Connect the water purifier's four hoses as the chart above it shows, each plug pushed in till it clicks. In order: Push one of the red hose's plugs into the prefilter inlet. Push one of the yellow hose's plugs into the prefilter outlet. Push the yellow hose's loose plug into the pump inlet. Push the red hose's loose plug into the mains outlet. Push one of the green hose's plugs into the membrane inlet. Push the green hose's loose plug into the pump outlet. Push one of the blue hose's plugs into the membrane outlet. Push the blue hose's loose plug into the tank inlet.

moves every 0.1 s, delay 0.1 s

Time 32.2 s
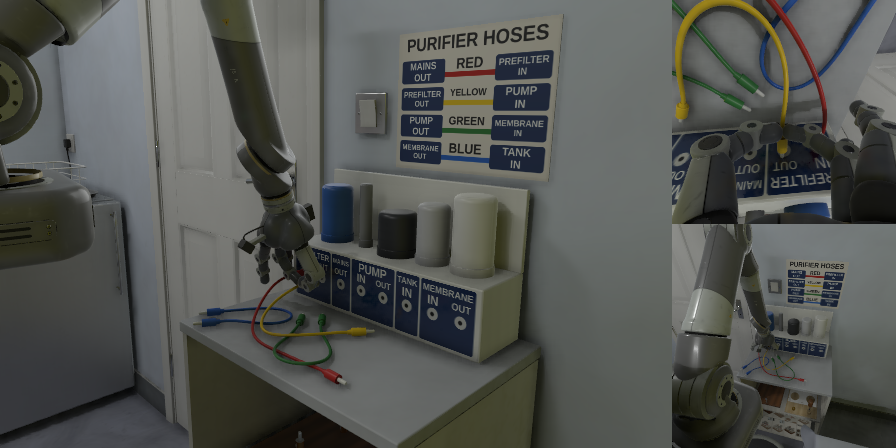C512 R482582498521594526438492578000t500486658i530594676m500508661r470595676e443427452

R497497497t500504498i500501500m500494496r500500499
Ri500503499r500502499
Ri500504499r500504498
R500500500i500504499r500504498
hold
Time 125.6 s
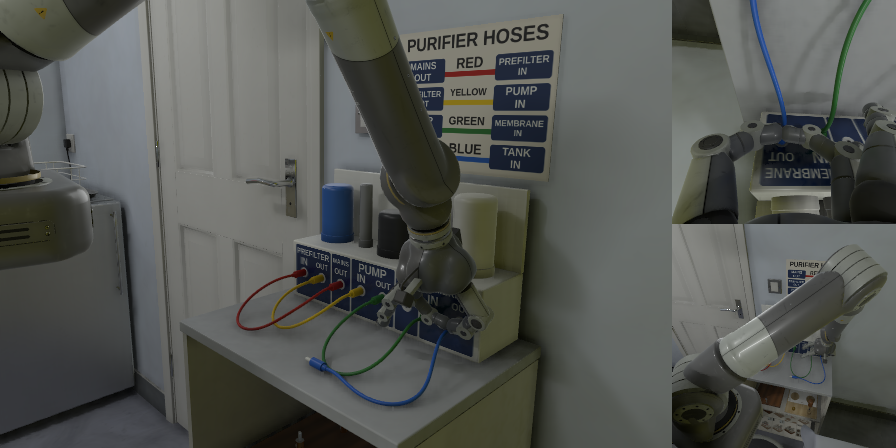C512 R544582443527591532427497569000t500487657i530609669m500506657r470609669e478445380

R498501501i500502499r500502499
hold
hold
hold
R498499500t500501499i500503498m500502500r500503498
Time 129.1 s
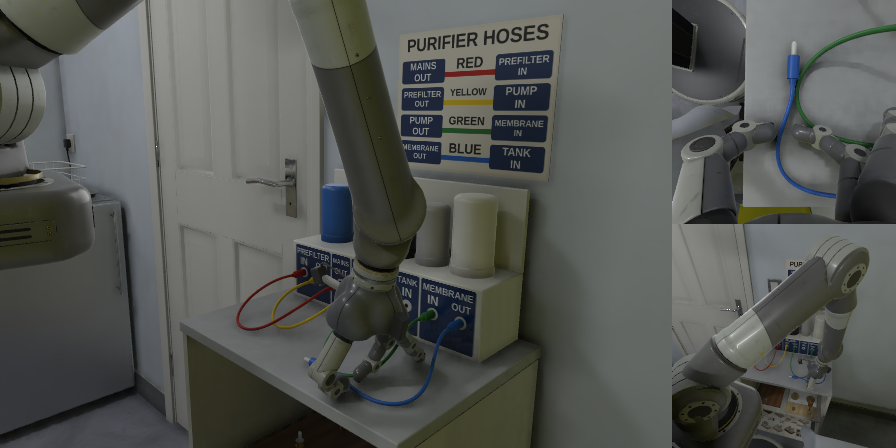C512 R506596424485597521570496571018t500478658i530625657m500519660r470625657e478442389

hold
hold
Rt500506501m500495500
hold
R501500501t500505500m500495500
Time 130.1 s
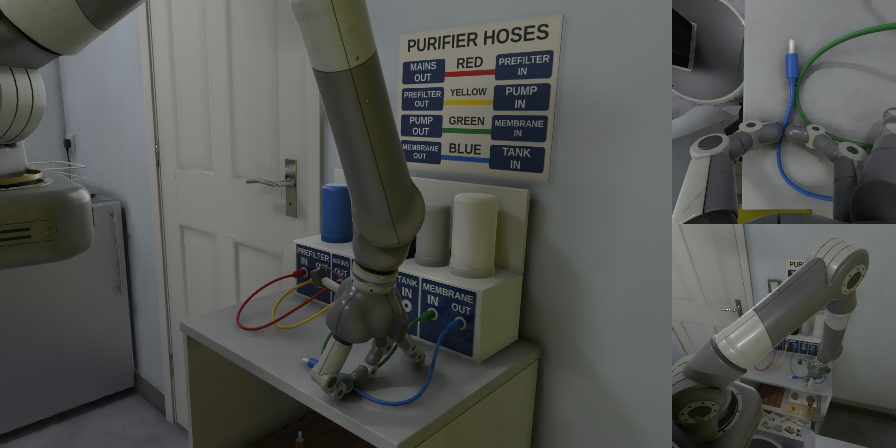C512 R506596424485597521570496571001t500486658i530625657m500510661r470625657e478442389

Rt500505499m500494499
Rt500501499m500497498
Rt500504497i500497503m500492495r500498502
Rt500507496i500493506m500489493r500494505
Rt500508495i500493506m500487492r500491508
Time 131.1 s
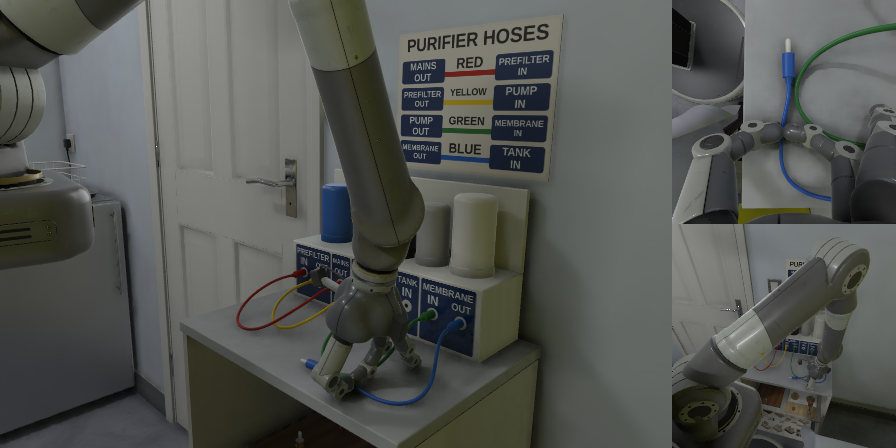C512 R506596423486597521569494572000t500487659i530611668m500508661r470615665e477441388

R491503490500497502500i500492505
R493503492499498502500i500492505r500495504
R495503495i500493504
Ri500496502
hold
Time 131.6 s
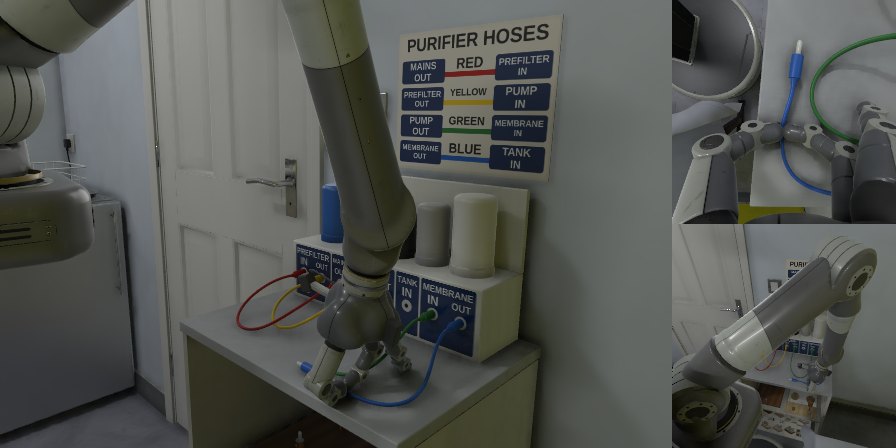C512 R503596420486597521566493574000t500487659i530599675m500508661r470614666e476441385

Ri500498500
Ri500498501
Ri500497501
Rt500507495i500500499m500489493r500498501
R498502499t500501497i500511494m500497496r500504497
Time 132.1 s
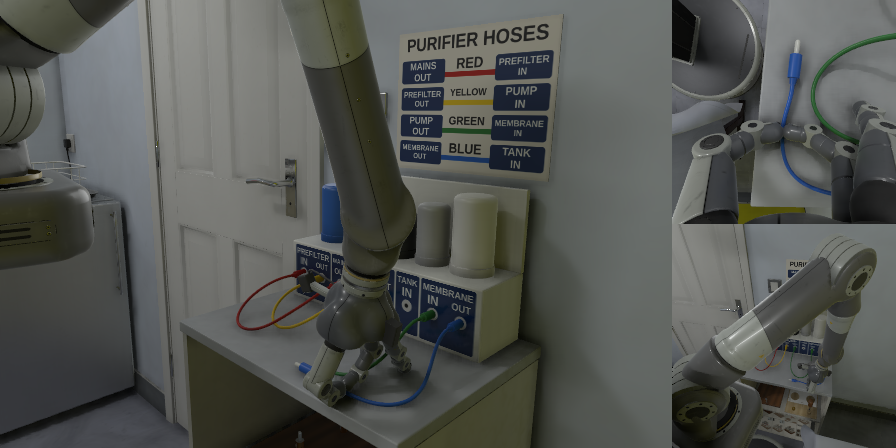C512 R503596420486597521566493574000t500487659i530596676m500508661r470614666e476441385

R498498498t500494499i500517490m500507498r500512490
R500492497t500492499i500522486m500511499r500508493
R500481496501500502500t500491500i500518487m500512500
R496468493504501504500t500495500i500513490m500507501r500504496
R490461497508502507500m500502501r500503497
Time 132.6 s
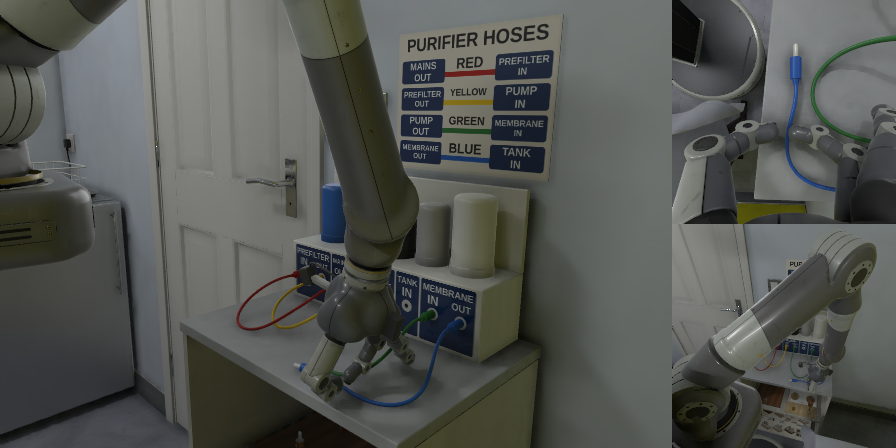C512 R503590418484596522567494574016t500479658i530620660m500519659r470619662e472436382

R485463511512503509500r500503497
R484475524512503508500r500503497
R487496530507501505500r500503497
R491510527r500503497
R495512517r500503497
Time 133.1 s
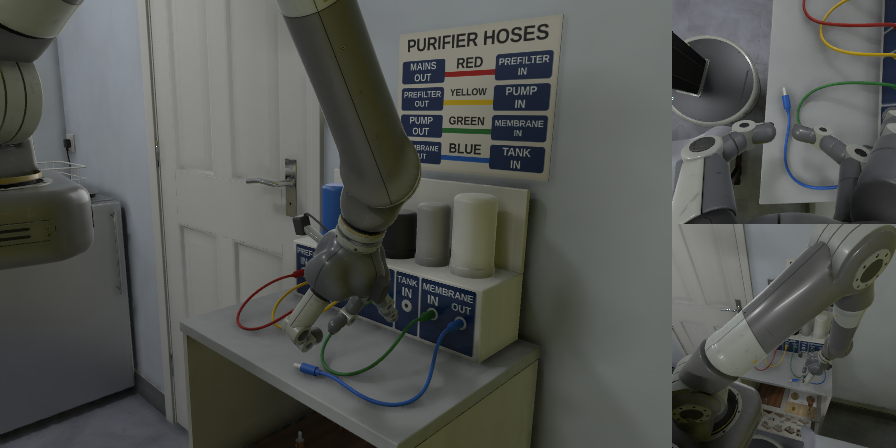C512 R495578428474589537570491571018t500478657i530624657m500520660r470618663e469434377

R498508506
R498504502r500505496
hold
hold
Rr500505496
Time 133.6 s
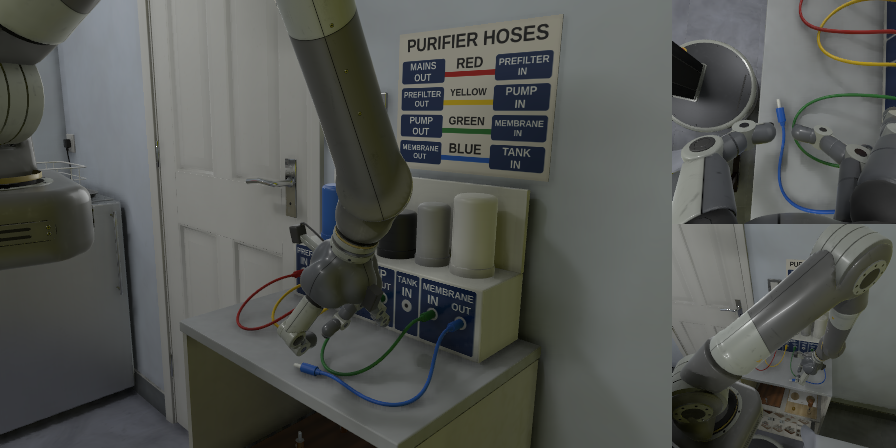C512 R495581431474589538570491571018t500478657i530624657m500520660r470619662e471436378

Rr500505496
hold
R501504501500497500500
R503513502500492500500r500502498
R504519503500487500500
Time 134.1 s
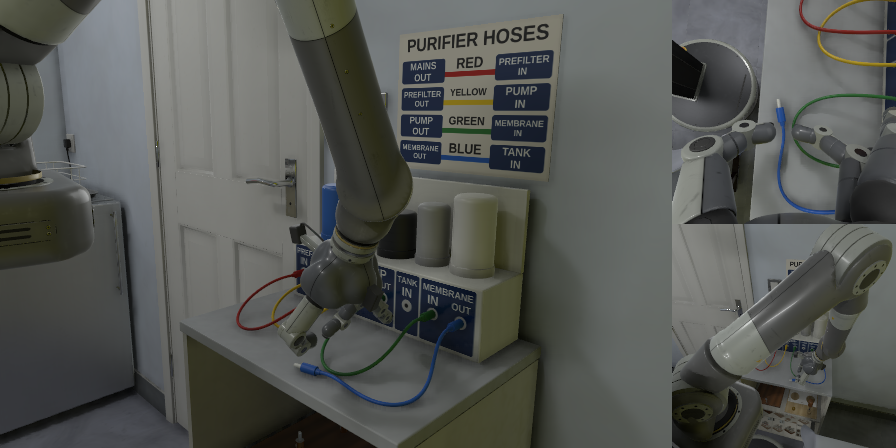C512 R495583431473589537568490573018t500478657i530624657m500520660r470623659e473438379

R505520503500485500500
R504519503499488500500
R502519502r500503497
R500517500500499499500
R499512500
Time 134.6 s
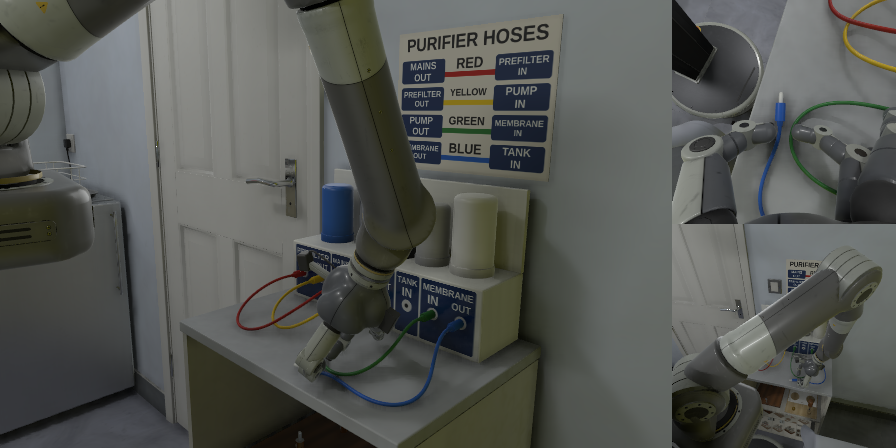C512 R497594432466589531553491584018t500478657i530624657m500520660r470623659e480448382

R500506500
hold
R500502500t500500501
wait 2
Rt500504501m500495500r500502498
hold
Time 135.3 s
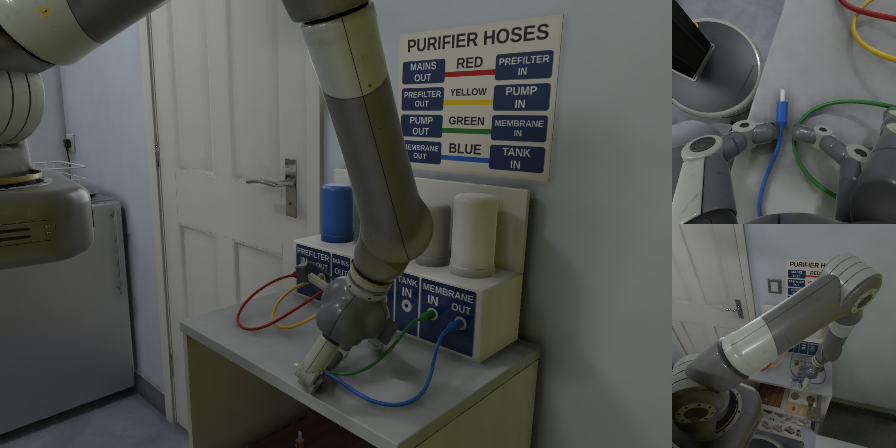C512 R496596432467589531553490584018t500478657i530624657m500519660r470622659e481449382

R500501500t500504500
Rt500504500m500501500
Rm500501500
Rt500503500
R500501500t500503500
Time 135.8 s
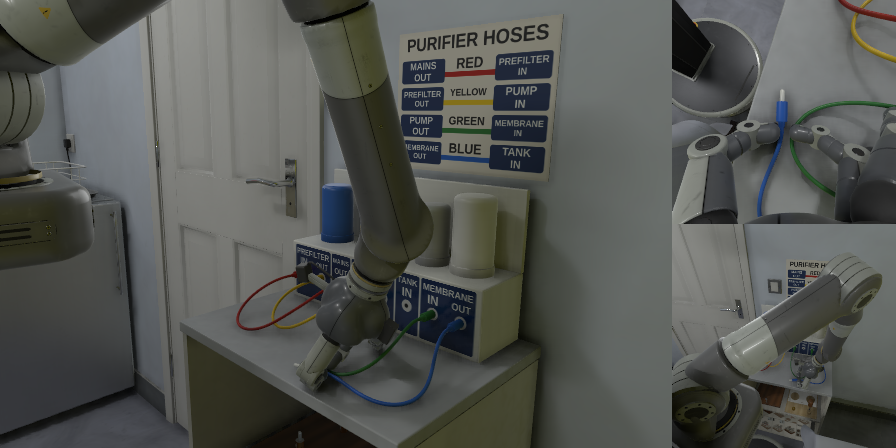C512 R496596432467589531553490584010t500484658i530625657m500517659r470621660e481449382

Rt500504500
hold
Rt500503500
Rt500503500
Rt500503500
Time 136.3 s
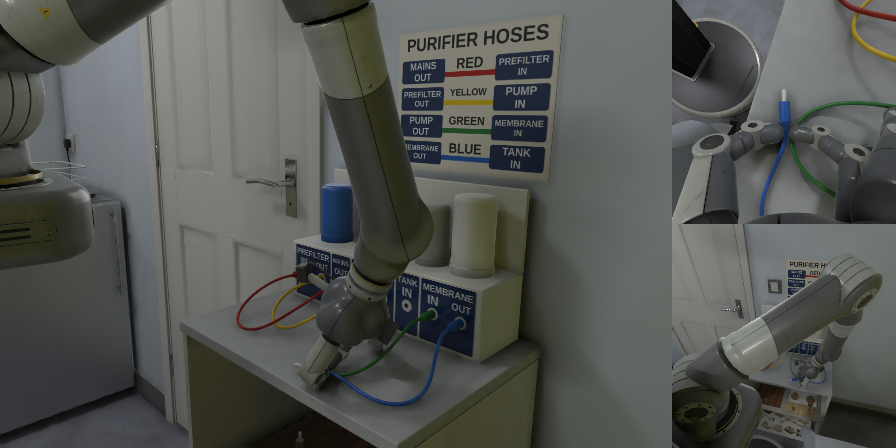C512 R496596432467589531553490584006t500488658i530625657m500517659r470621660e481449382

Rt500503500m500501501
Rt500503500
Rt500503500
Rt500503500
Rt500503500
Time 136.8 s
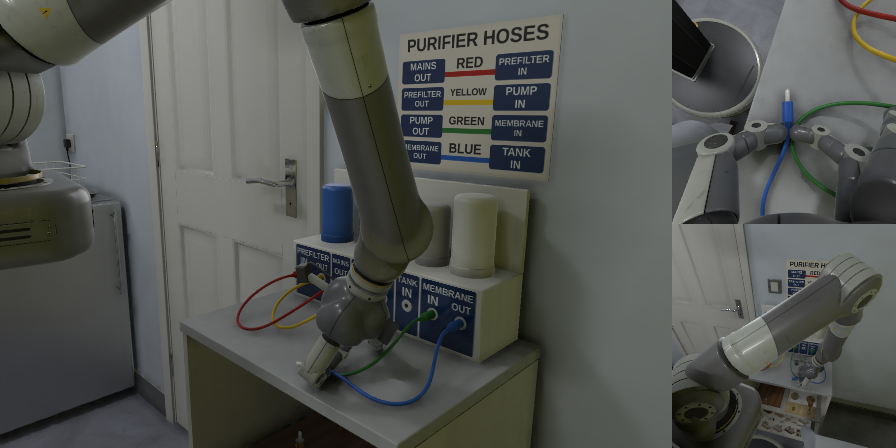C512 R496596432467589531553490584002t500492658i530625657m500517659r470621660e481449382

Rt500500499i500499501m500498499
Rt500502497i500494505m500493497r500499500
Rt500505496i500493506m500489496r500495504
Ri500492506r500493506
Ri500492506m500490496r500493505
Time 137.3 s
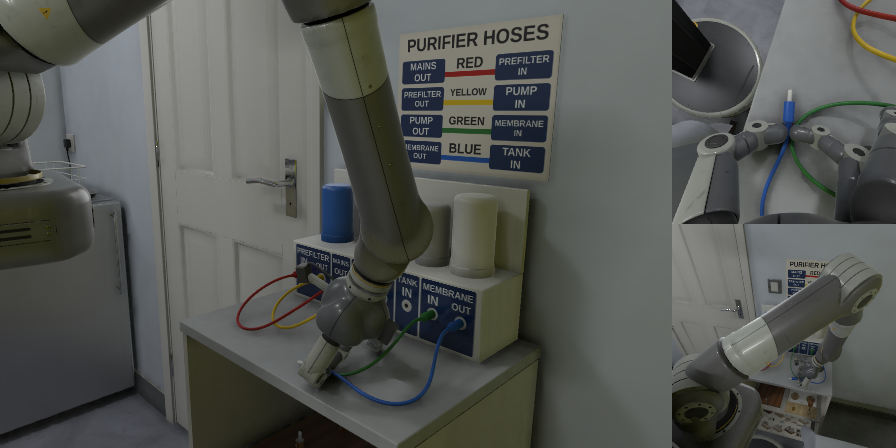C512 R497596433467589531553490584001t500492658i530620661m500516659r470617664e481449382

Ri500492506r500493505
Ri500492505
R499501499i500492505r500492505
Ri500492505
R498497499i500492505r500492505
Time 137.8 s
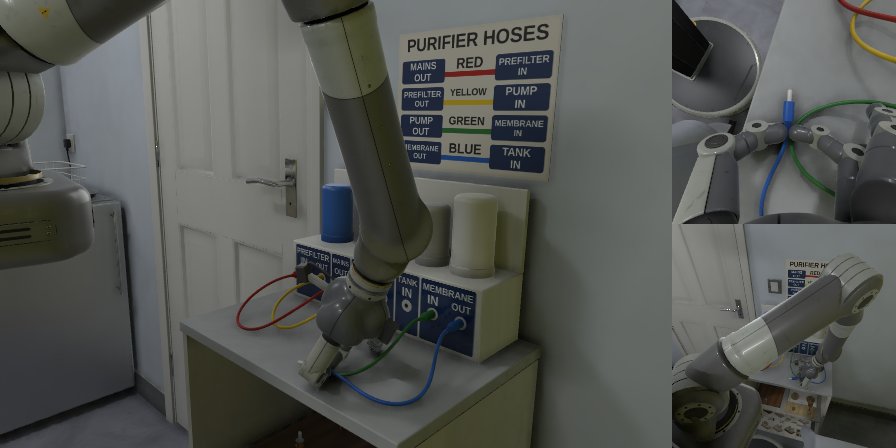C512 R497596433468589532553489584001t500492658i530609668m500516659r470614666e481449381

R498490500i500492505r500492505
R499480501499502501500i500492504r500492505
R499467502499507501500i500492504r500492505
R501462504500516501500i500494503r500492504
R505468508501525500500
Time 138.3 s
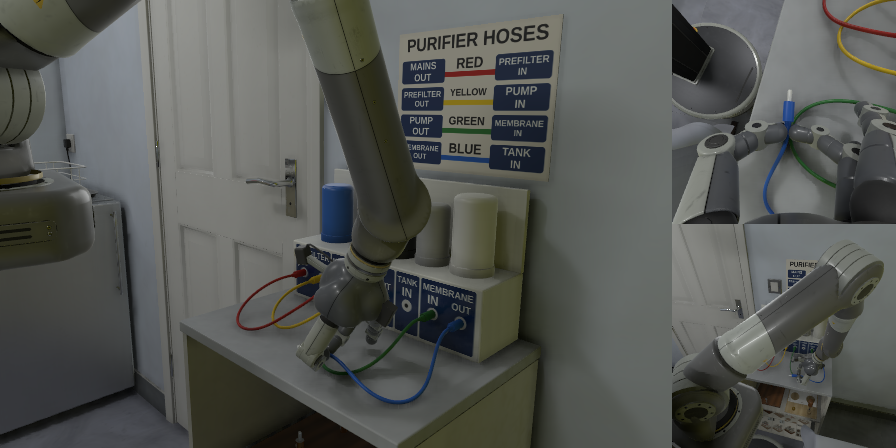C512 R497582433471589535563490577001t500492658i530596676m500516659r470602673e473438381

R510479511501531500500
R514488513501533500500r500495502
R515493515501533500500
R515497515501533500500
R516500515501533499500
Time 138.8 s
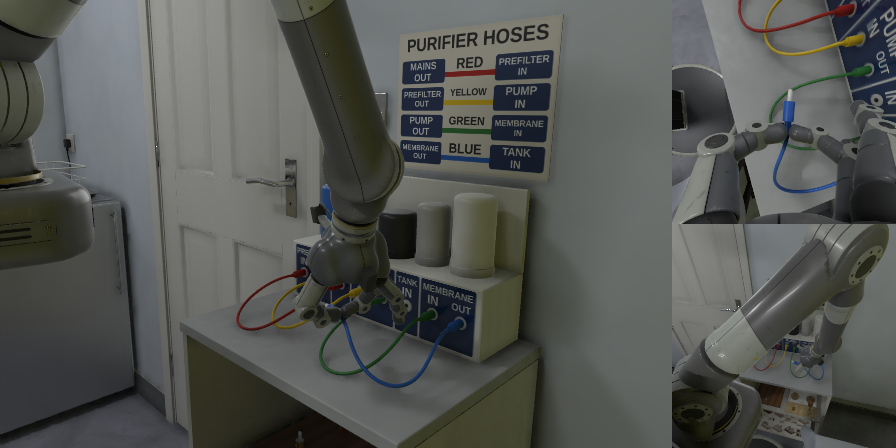C512 R504576440497589546596490526001t500492658i530595676m500516659r470595676e466430379

R515503514500533498500
R514504514500533498500
R513504514500533499500
R513506515500533499500m500493497
R513508516500532499500
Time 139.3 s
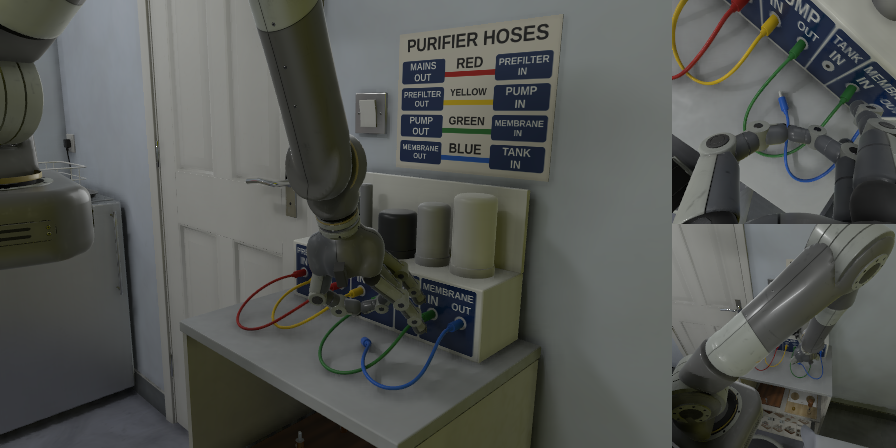C512 R512577447523589539595489470000t500494657i530595676m500513658r470594676e469435375

R514509516500530498500
R515510516500527498500
R514509514500520499500
R511505512499509499500e511511512
R508501508e506506506
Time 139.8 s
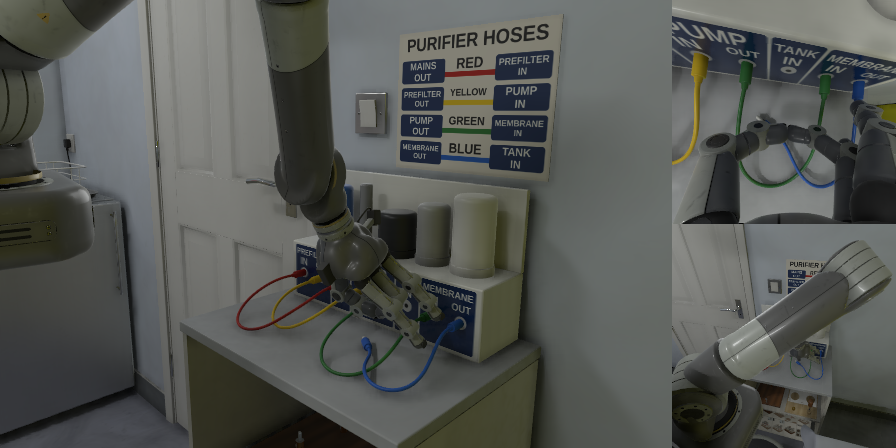C512 R520582455539589523570488429000t500494657i530595676m500512658r470594676e478445379

R504500504e502503503
R502501502500500500500e501501501
Re500500501
hold
hold
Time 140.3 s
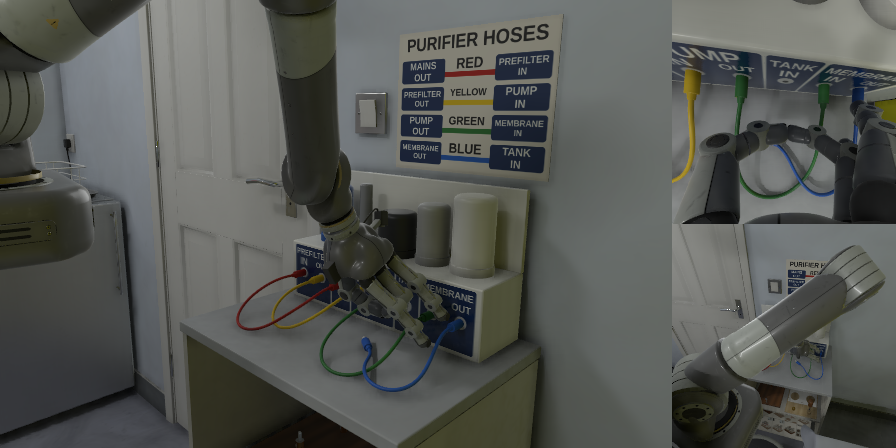C512 R521583456540589523569487429000t500494657i530595676m500512658r470594676e478446381

hold
R500499500t500503498i500502499m500494498r500502499
R499498499t500496499i500513493m500499499r500513493
R496491497t500488501i500517491m500505501r500521488
R494484495500499500500t500485501i500521487m500507502r500523486
